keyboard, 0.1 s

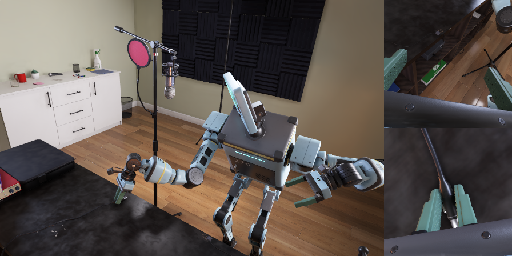R -311 839 966, -36 91 -21, -47 2 88, 20. L 428 617 788, -86 50 4, 5 -1 100, 110. Camera 855, 2 41 91, 100 -6 0

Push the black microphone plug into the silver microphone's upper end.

R> x2
